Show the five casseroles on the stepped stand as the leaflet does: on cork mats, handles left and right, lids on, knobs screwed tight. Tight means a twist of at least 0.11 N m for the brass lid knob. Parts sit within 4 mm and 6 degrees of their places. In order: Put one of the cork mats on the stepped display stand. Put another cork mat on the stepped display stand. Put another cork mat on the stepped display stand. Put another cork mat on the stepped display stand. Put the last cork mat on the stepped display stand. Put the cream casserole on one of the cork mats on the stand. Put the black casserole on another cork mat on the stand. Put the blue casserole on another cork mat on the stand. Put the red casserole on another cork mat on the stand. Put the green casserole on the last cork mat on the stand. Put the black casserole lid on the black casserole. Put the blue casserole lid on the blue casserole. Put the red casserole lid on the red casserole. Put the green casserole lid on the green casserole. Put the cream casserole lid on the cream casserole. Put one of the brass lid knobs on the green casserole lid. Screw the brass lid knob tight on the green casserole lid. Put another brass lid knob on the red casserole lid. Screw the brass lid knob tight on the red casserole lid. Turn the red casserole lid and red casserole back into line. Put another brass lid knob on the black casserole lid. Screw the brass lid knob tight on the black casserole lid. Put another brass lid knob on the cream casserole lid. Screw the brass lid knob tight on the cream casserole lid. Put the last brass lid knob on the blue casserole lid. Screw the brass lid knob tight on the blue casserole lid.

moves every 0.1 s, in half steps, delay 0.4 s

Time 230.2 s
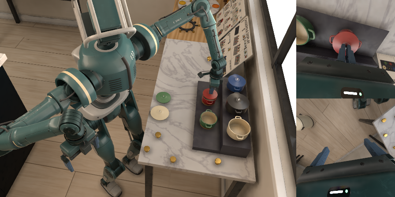C548 R445714364500600501562499579110e378692367 L592780507500600499516501599005e561663540

L500508500
L498506500
L498508500
hold
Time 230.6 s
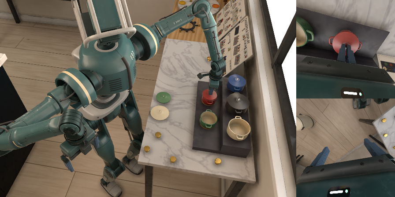C548 R445714364500600501562499579110e378692367 L592781507500600500516500599005e562664539

hold
hold
hold
hold
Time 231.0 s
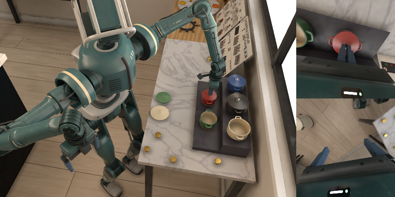C548 R445714364500600501562499579110e378692367 L592782507500600500516500599005e563665539

L500504500
L500502500
L502500498
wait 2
L500500500
L500502500
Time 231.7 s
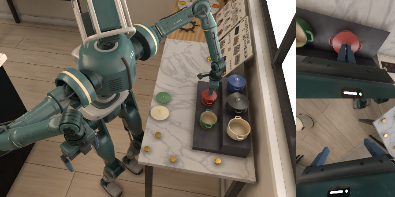C548 R445714364500600501562499579110e378692367 L592782507500600500516500599005e563665539

L500504500
hold
L500500500
hold
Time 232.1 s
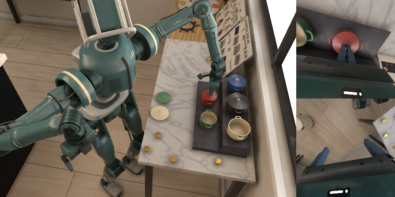C548 R445714364500600501562499579110e378692367 L592782507500600500516500599005e563665539

L500500502
hold
hold
L500500500
hold
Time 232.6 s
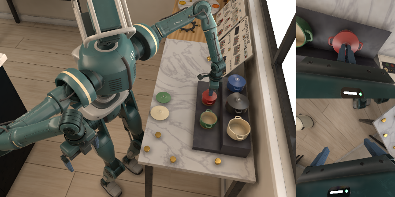C548 R445714364500600501562499579110e378692367 L592783507501600500516500599005e563666539

L500502500500500500519
L500500500
hold
L498498500
L498496498
L500496498
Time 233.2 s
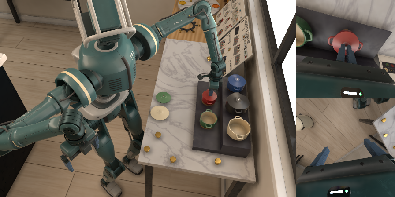C548 R445714364500600501562499579110e378692367 L592783507501600499516501599012e563666539

L500496500
L500496500
hold
hold
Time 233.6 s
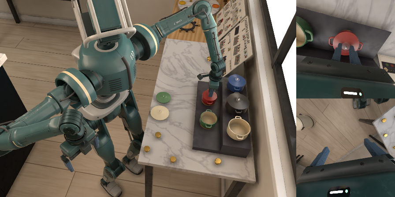C548 R445714364500600501562499579110e378692367 L592782507501600499516500599024e563665539

L500490500
L498478502
L496468501
L496462501
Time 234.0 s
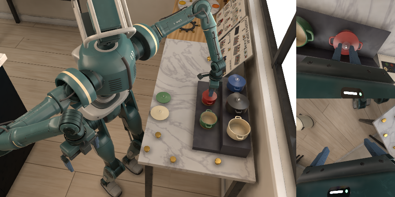C548 R445714364500600501562499579110e378692367 L592782507501600499516500599024e563665539

L498462502
L498470502
L498482500
hold
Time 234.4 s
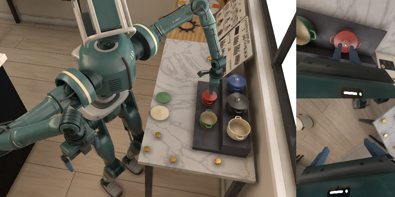C548 R445714364500600501562499579110e378692367 L592776507501600499516501599024e561662541

hold
hold
L500500502
L501498506500498500500
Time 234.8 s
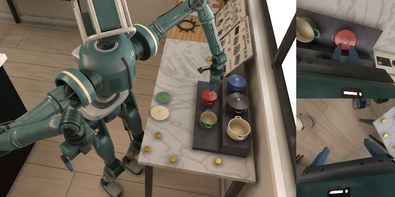C548 R445714364500600501562499579110e378692367 L591771507501600499516501599024e558659544

L499498516502496500500
L499498528504496499500
L498496538504494499500
L496494546504492499500e483496530
L491496555506490499500e479498537
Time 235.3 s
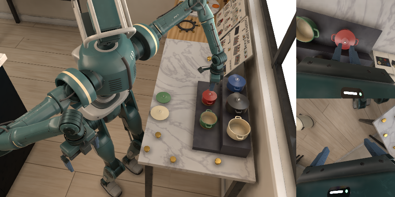C548 R445714364500600501562499579110e378692367 L591771508501600500515500599024e557659544

L486498560506488499500e477498541
L481500564506488499500e474500544
L475504565508488499500e472504548
L469508566508486501500e469510550
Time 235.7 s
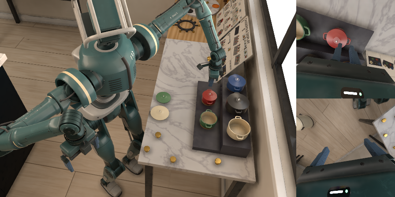C548 R445714364500600501562499579110e378692367 L590770517501600503510497599024e555657548

L461514560506486503500e469514552
L452520555503488505500e469520553
L448526544503490505500e471526552
L444532533503490505500e472534548
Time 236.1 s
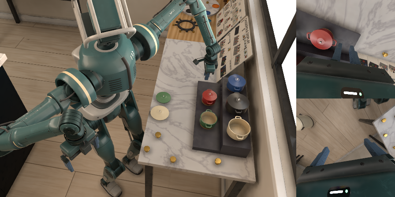C548 R445714364500600501562499579110e378692367 L586770531502600508501492600024e549658558

L442536521501492506500e474540546
L440538508499496508500e477546543
L440540496499498506500e481550537
Re498498502 L440540486499502506500e486552532
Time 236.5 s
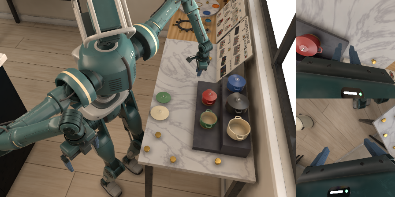C548 R445714365500600501562499579110e378692367 L575775542498599510492489599024e542662570

L446536474497504506500e491552527
L449534465495506503500e495554519
Re500502498 L454530460496508501500e500552514
L457526454494510501500e505550507
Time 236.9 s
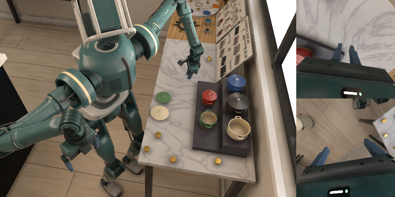C548 R445714364500600501562499579110e378693366 L562784543493599509489490599024e537672579

L463520453494510499500e508544503
L469516454494512499500e511542498
L473510455494512497500e513536496
Re498496502 L477508458495512495500e515532492
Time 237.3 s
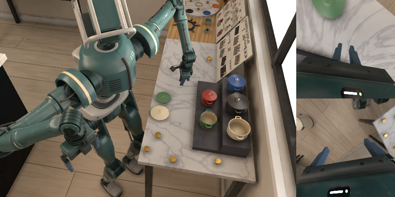C548 R445714364500600501562499579110e378693366 L551791535491599507495493600024e536684584

L482504460497512495500e516528491
Re502504498 L486502465497510495500e514524490
L489500470497510493500e512518490
Re498494502 L492498474497510495500
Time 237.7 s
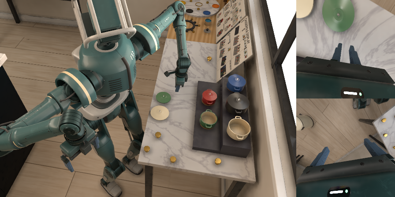C548 R445714364500600501562499579110e378692367 L544794525494600503504497600024e538693583

L493498479497508495500
L497498483
L497500491498502498500
L499500494498502498500
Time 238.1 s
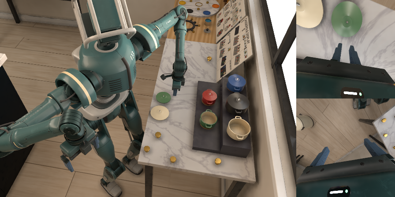C548 R445714364500600501562499579110e378693366 L541794518498600501512499599024e541698581

L498500498
hold
hold
hold
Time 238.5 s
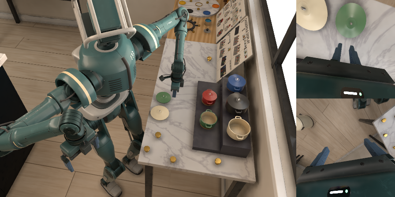C548 R445714364500600501562499579110e378692367 L541794515500600500515500599024e543699580

L489506502
L481510503
L473512504
L469512505
L468514507
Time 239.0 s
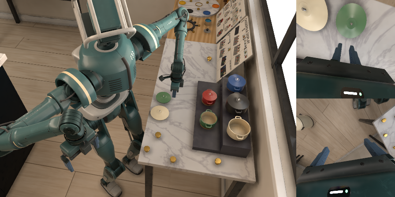C548 R445714364500600501562499579110e378692367 L541794515501600499516500599024e543700580

L470514509
L472512509
L474510508
L477508504
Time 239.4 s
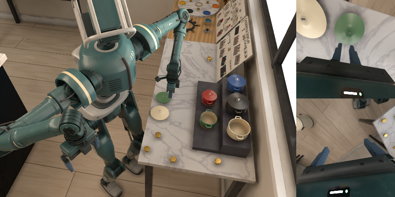C548 R445714364500600501562499579110e378692367 L534797516501600499516500599024e544701579

L482506501
L486506502
L492506501
L494504501
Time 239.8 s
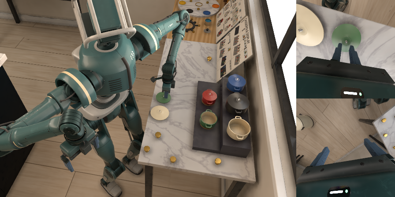C548 R445714364500600501562499579110e378692367 L528799517501600499516501599024e545702578

L496502501
L498502500
L498502500
hold
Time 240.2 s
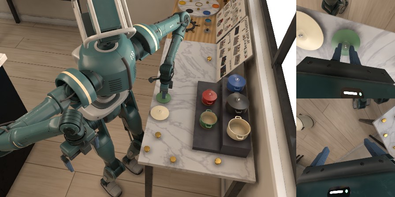C548 R445714364500600501562499579110e378692367 L526801518501600499516501599024e546703578

hold
L500502502500500500476
hold
L500502500
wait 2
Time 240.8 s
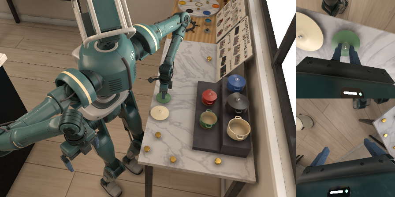C548 R445714364500600501562499579110e378692367 L525801518501600499516500599024e546704577

hold
hold
hold
L506498499
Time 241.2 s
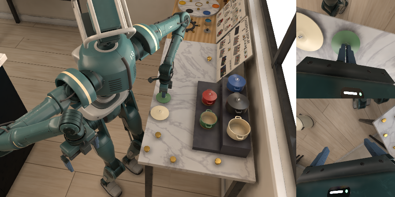C548 R445714364500600501562499579110e378692367 L525801518501600499516500599005e546704577

L511494498
L517490495
L524486492
L530482493
L534480492
L539480484
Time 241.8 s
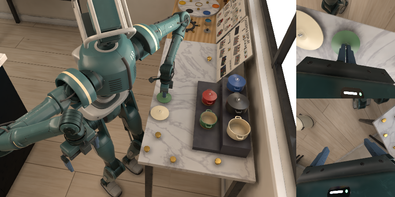C548 R445714364500600501562499579110e378692367 L527800518501600499516500599005e545703578

L541482476
L538480470
L537478464
L537478462
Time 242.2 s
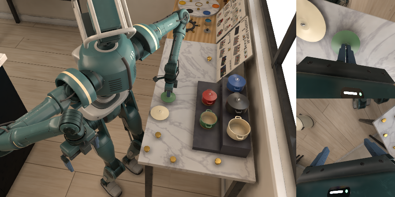C548 R445714364500600501562499579110e378692367 L533797516501600499516500599005e544701579

L537478460
L537476460
L537476460
L535476459
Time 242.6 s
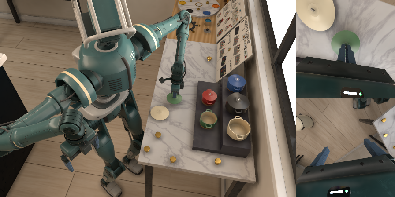C548 R445714364500600501562499579110e378692367 L542792509501600499516500599005e547702576

L535476459
L535478459
L535480461e526502468
Re500500500 L535480461
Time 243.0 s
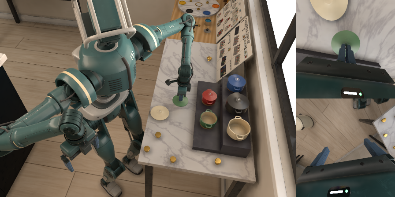C548 R445714364500600501562499579110e378692367 L550788500501600500515500599005e552705571

L535476459
L533474459
L531472461
L535472461
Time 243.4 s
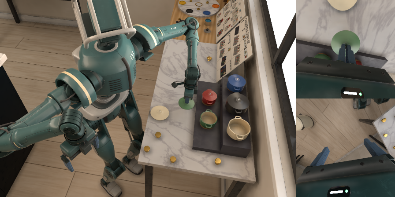C548 R445714364500600501562500579110e378693366 L558783491501600500516500599005e557706565

L537476462
L539482460
L541488462
L545492463
